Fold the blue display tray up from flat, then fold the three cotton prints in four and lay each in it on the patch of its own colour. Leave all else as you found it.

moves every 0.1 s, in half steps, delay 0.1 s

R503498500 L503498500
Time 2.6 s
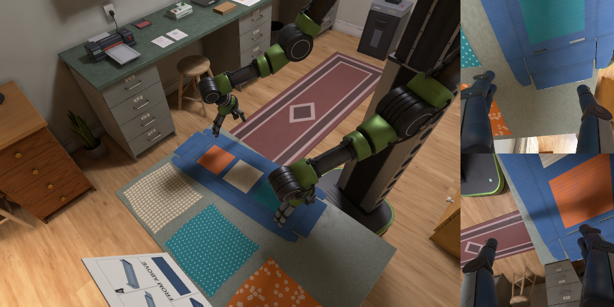C550 R488712465500600500414500449126t500425646i512574647m488574647e552627477 L543712359500600500586500551126t500575645i512426647m488426647e603622376

B502497501
B508491505
B516482509
B524472514
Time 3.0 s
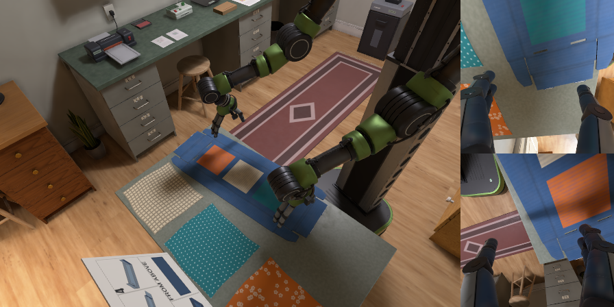C550 R485712464500600500415500448126t500425646i512574647m488574647e547626477 L541712359500600500585500552126t500575645i512426647m488426647e599622377

B531464517
B537458521
B541454523
B543451525
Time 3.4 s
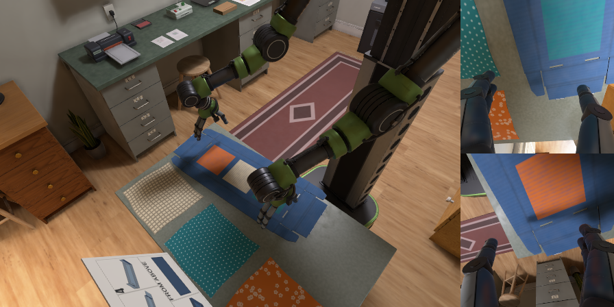C550 R461713461500600500418500443126t500425646i512574647m488574647e523626478 L523712360500600500582500557126t500575645i512426647m488426647e582621381

B544451525
B543452524
B540454523
B536458521
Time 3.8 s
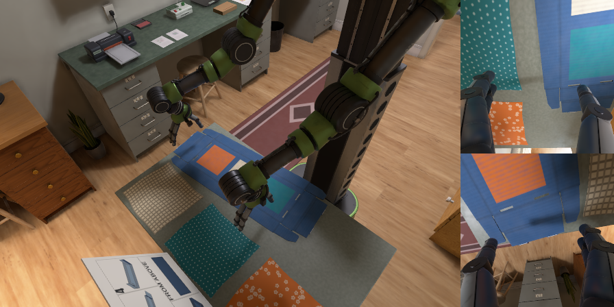C550 R435713456500600500422500437126t500425646i512574647m488574647e497627477 L504713359500600500578500563126t500575645i512426647m488426647e561622385

B531464518
B525472514
B517481510
B509490505
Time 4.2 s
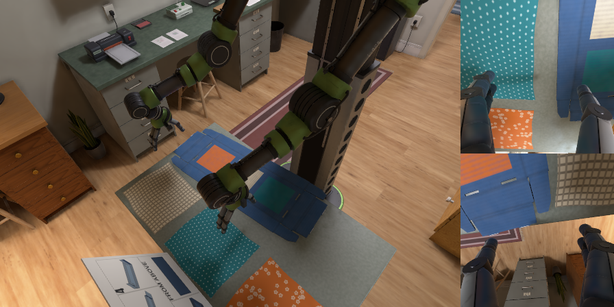C550 R419713452501600500425501434126t500425646i512574647m488574647e480627476 L492713358501600500575500566126t500575645i512426647m488426647e549622386

hold
hold
hold
hold
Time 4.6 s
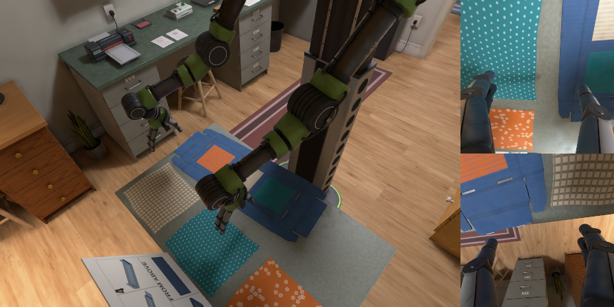C550 R420712452500600500425500434126t500425646i512574647m488574647e479627476 L493712358500600500575500566126t500575645i512426647m488426647e549622386

hold
hold
hold
hold
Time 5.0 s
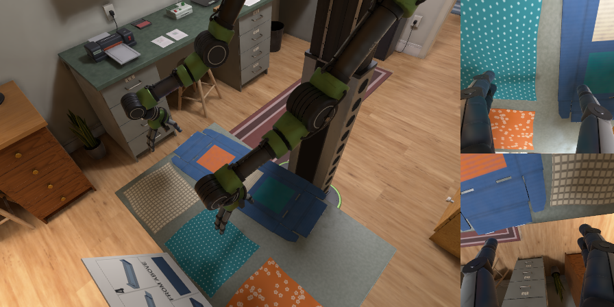C550 R418713452500600500425500434126t500425646i512574647m488574647e479627476 L492713358500600500575500566126t500575645i512426647m488426647e548622386

hold
R507496502495498507500 L510498512500488500500
R508494506491494511500 L512500524500476500500
R509494511487492516500 L516500534500466500500
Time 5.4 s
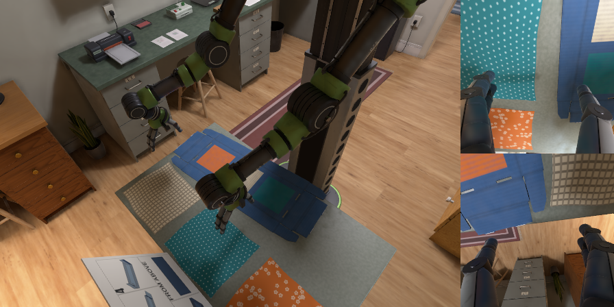C550 R419712452498600498426497433126t500425646i512574647m488574647e481628477 L493713359500600500572500570126t500575645i512426647m488426647e549623387

R513492515486492517500 L518500537500462500500
R517490520486492517500 L520500538500462500500
R519488523486492517500 L518500537500462500500
R521486524486492520500 L518500537501462502500
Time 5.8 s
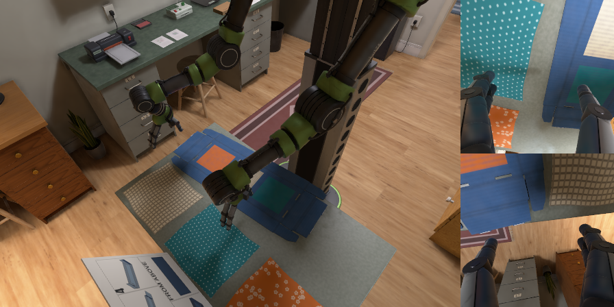C550 R421711454489599490430485431126t500425646i512574647m488574647e491635483 L495713365501600500556500583126t500575645i512426647m488426647e557629391

R522484526486492520500 L515500537501460502500
R525484529486492520500 L517498538501460502500
R526482530486490517500 L517496538500462500500
R527482532486490517500 L520496538500462500500
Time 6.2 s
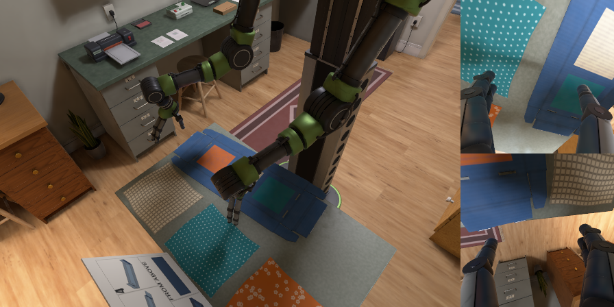C550 R424709458479596482435472429126t500425646i512574647m488574647e503640489 L498713371500600500536500593126t500575645i512426647m488426647e564634396

R527480535486490517500 L518494537500462500500
R530480538487492519500 L517494538501460502500
R531480539486492520500 L517492538501460502500
R532478541486492520500 L517492538501462502500
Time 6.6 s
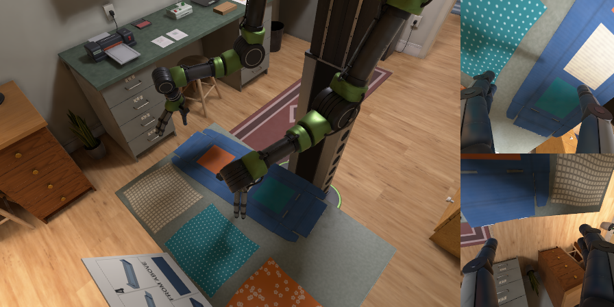C550 R428706464471592473442461429126t500425646i512574647m488574647e515642495 L500712377500600500515500599126t500575645i512426647m488426647e571637400

R533478542484492519500 L518490537500462500500
R535476544486492517500 L518488537500462500500
R535476544486492517500 L517486538500462500500
R536476545487492519500 L517486538500460500500
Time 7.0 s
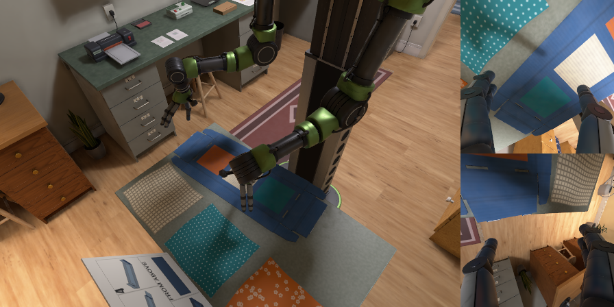C550 R433702470464586464450450430126t500425646i512574647m488574647e528643499 L502710383500600500494500600126t500575645i512426647m488426647e579640405

R537476547487492519500 L517484538500460500500
R540474550487492519500 L518482537498462501500
R540474553487492519500 L517480535500462503500
R541472554484492519500 L517480535500462503500
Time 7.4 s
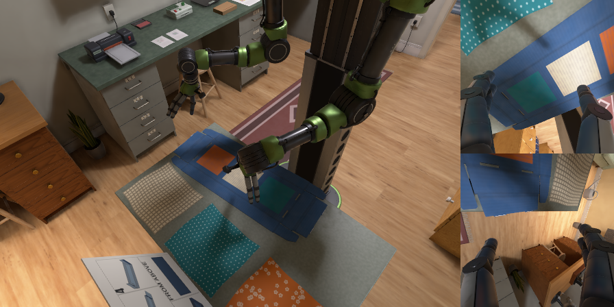C550 R438698478457579456459440432126t500425646i512574647m488574647e541642500 L505708389500600499473501596126t500575645i512426647m488426647e587642410

R541472554484492519500 L517478538501462502500
R542470556484492519500 L517478538500462500500
R542470556487492519500 L517476538500460500500
R544470557487492519500 L515474537500460500500
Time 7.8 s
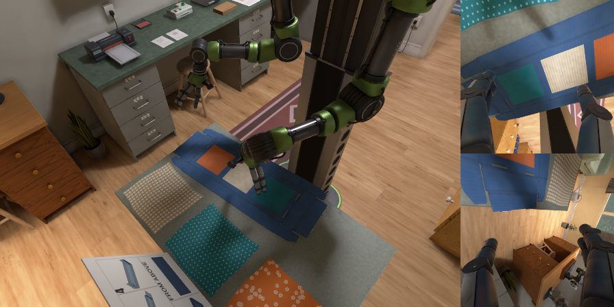C550 R445694487452570447468430436126t500425646i512574647m488574647e552639496 L507704394500600499453501588126t500575645i512426647m488426647e594643414

R545470559487492519500 L517474538501460502500
R546470561487492519500 L517474538501462502500
R547468562486492517500 L517474538500462500500
R549468564486492517500 L517472538500462500500
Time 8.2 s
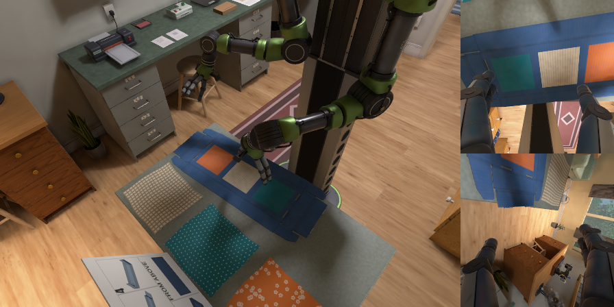C550 R452689496448561440479423440126t500425646i512574647m488574647e557637486 L510700400500600500435500576126t500575645i512426647m488426647e602643417

R545468562486492517500 L517474535500464500500
R533478545490494513500 L512480527501474502500
R519486526
hold
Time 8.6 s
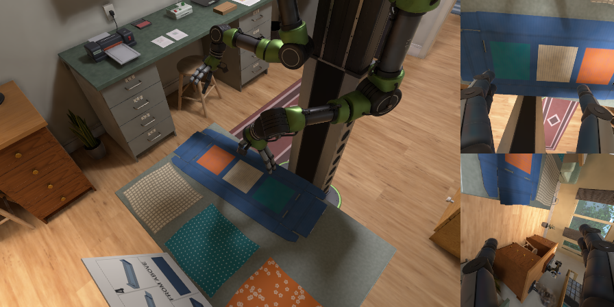C550 R457684503446553435487418444126t500425646i512574647m488574647e554636478 L512697405500600500424500564126t500575645i512426647m488426647e608642419

hold
hold
hold
R503502500 L500502500
R503514500e502514499 L501512502e500514500
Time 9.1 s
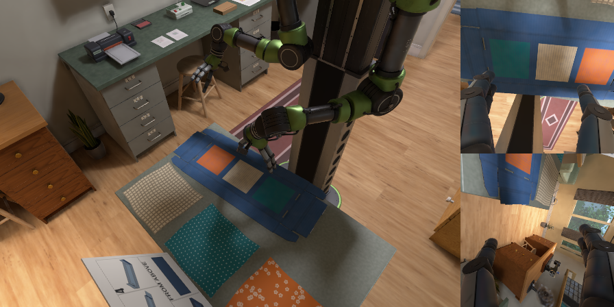C550 R457684504446553435487418444126t500425646i512574647m488574647e553636477 L512697405500600500423500564126t500575645i512426647m488426647e608642419

R503530500e500530500 L501528502e500530500
R501548502e500546500 L503548500e500546500
R500562500e500554500 L502562499e500554500
R500566500e500556500 L502566499e500556500
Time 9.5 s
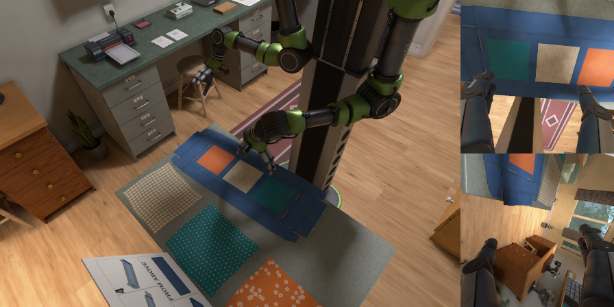C550 R458691504446553435487418444126t500425646i512574647m488574647e553642477 L512703405500600500423500564126t500575645i512426647m488426647e608648419

R500562500e500556500 L500562500e500556500
R501556502e500556500 L501556502e500556500
R501556502e500556500 L501556502e500556500
R503556500e500556500 L501556502e502556499
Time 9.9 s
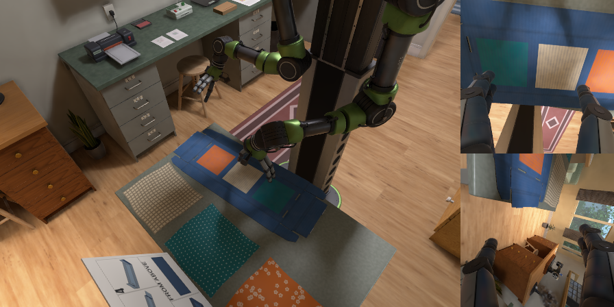C550 R457701504446553435487418444126t500425646i512574647m488574647e553651478 L512713405500600500423500564126t500575645i512426647m488426647e608657419

R503554500e502556499 L501556502e500556500
R503554500e502556499 L501554502e500556500
R501550502e500556500 L501552502e500556500
R501542502e500556500 L503542500e500556500
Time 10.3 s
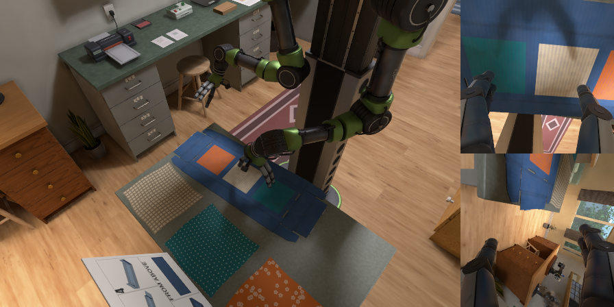C550 R458710504446553435487418444126t500425646i512574647m488574647e553660477 L512722405500600500423500564126t500575645i512426647m488426647e608666419

R501526502e500540500 L503526500e500542500
hold
hold
hold
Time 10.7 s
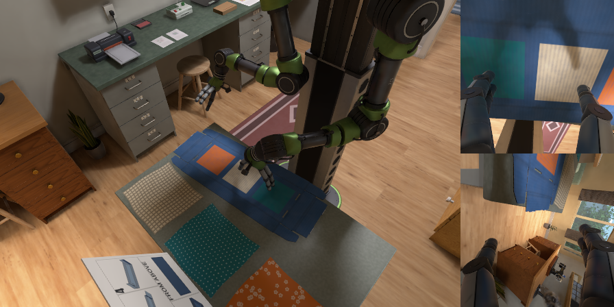C550 R458713504446553435487418444126t500425646i512574647m488574647e553665477 L512725405500600500423500564126t500575645i512426647m488426647e608671419

hold
L500502500
L500506500
L500510500
L500514500
L500514500
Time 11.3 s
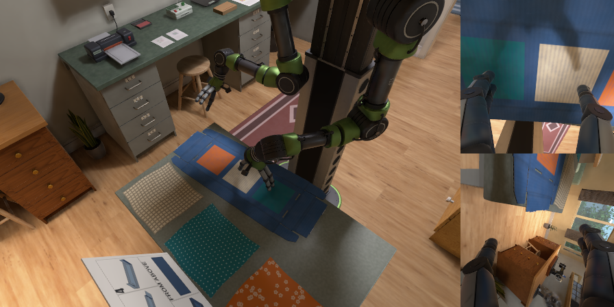C550 R458713504446553435487418444126t500425646i512574647m488574647e553665477 L512727405500600500423500564126t500575645i512426647m488426647e608671419

L500516503
L500514503498498501500
L498514501
L500514500
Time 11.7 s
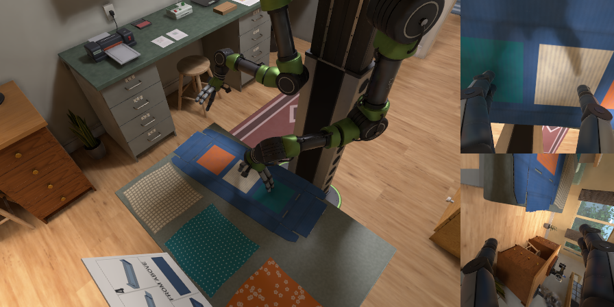C550 R458713504446553435487418444126t500425646i512574647m488574647e553665477 L511729405500600500423500564126t500575645i512426647m488426647e608671419

L500514500
L500514500
L500514500
L500514500
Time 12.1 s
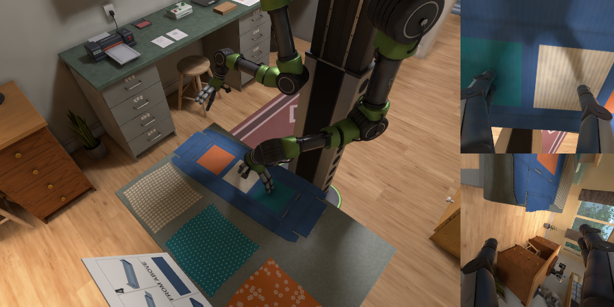C550 R458713504446553435487418444126t500425646i512574647m488574647e553665477 L511731405499600500423500563126t500575645i512426647m488426647e608671418

L500516500499500498500
L501516502
L501514502
L501514502
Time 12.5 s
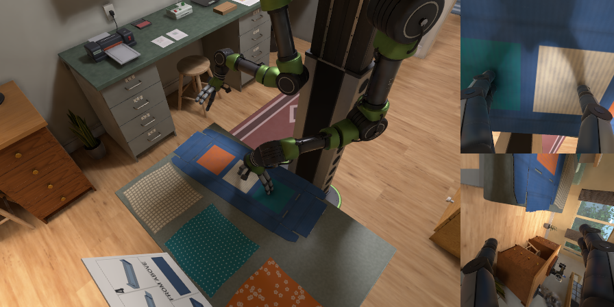C550 R458713504446553435487418444126t500425646i512574647m488574647e553665477 L511733405500600499423500563126t500575645i512426646m488425646e607671418

L501498502
L503498500
hold
hold
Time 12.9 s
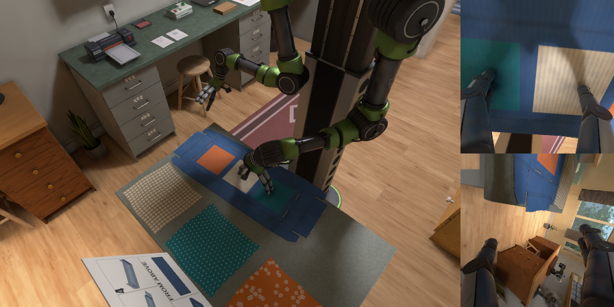C550 R458713504446553435487418444126t500425646i512574647m488574647e553665477 L511733405500600499423500563126t500575645i512425646m488425646e607671418

Lm500502500
Li500501501m500502501
hold
L501504502i500501500
L501506502
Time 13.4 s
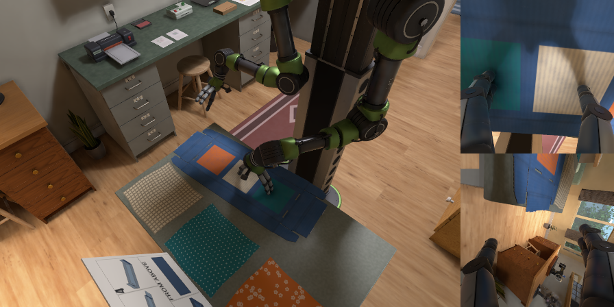C550 R458713504446553435487418444126t500425646i512574647m488574647e553665477 L511733405500600499423501563126t500575645i512426647m488426647e607671418

L498506504
L495506510m500501500
L489506518
L481506524
L475506532t500499500
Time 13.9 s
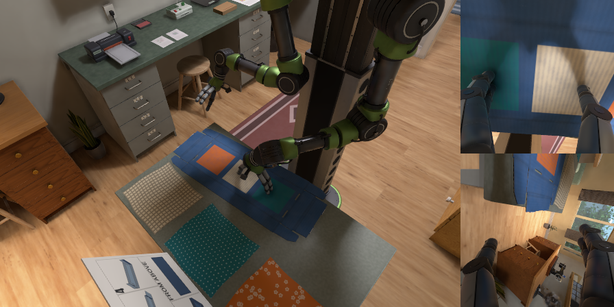C550 R458713504446553435487418444126t500425646i512574647m488574647e553665477 L510733406500600499423500563126t500575645i512425646m488425646e606671418

L468506540m500502501
L464506547i500502501
L459506551
L457506555m500504502
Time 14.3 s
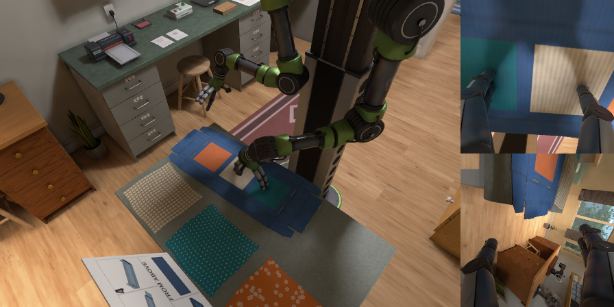C550 R458713504446553435487418444126t500425646i512574647m488574647e553665477 L505733412500600499423500563126t500574645i512425646m488424646e603672416

L454506557t500501501
L454506560i500503502
L453508559t500501500
L455508559
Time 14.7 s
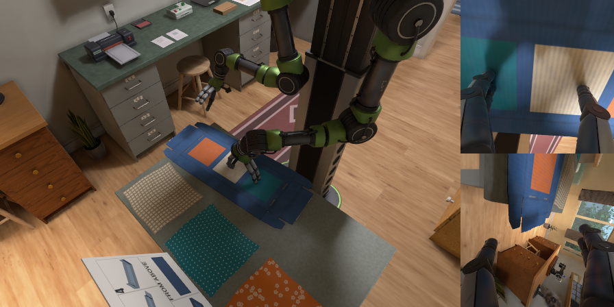C550 R458713504446553435487418444126t500425646i512574647m488574647e553665477 L497733421499600499423500563126t500575646i512426647m488426647e596672416

L457508555m500504501
L460506552
L463506550
L468506543i500503500
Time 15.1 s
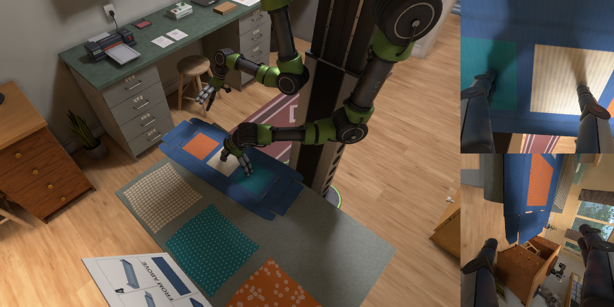C550 R458713504446553435487418444126t500425646i512574647m488574647e553665477 L491733429500600499423500563126t500575646i512426647m488426647e590671416

L473506536t500501499
L481508527
L487506519
L493506511i500502501m500502501
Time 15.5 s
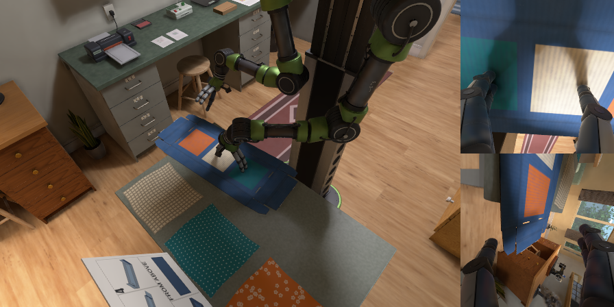C550 R458713504446553435487418444126t500425646i512574647m488574647e553665477 L486733434500600499423501563126t500575645i512426646m488427647e585671417

hold
hold
hold
R499530490
R497560481
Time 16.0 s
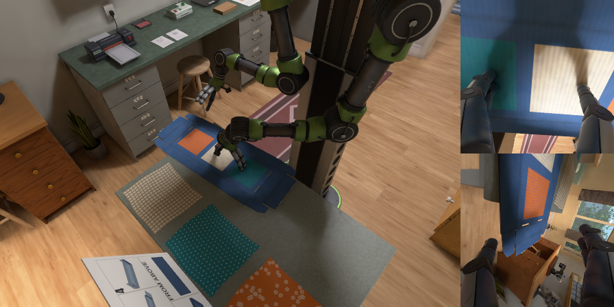C550 R458714504446553435487418444126t500425646i512574647m488574647e554665478 L486733435500600499423500563126t500575645i512426646m488426646e585670417

R493578477
R488574476 Lm500503502
R481558474
R477540470 Lt500500501i500503502
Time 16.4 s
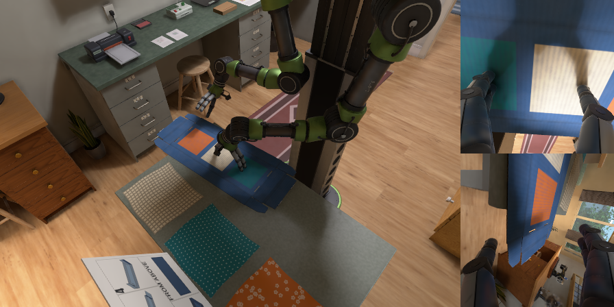C550 R456724500446553434488418444126t500425646i512574647m488574647e555665480 L486733435500600499423500563126t500575645i512426646m488426647e585670417

R476520468
R477502470
R482492479 Lm500504501
R490484488502500499500 Lt500501499
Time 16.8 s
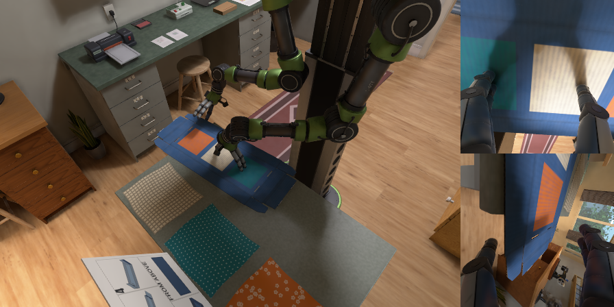C550 R452727495446553435487418444126t500425646i512574647m488574647e556666484 L486733435500600499423500563126t500575646i512426647m488426647e585670417

R495480494505500496500 Li500503501
R496474495508498494500
R495470494511500491500
R494468492514500488500
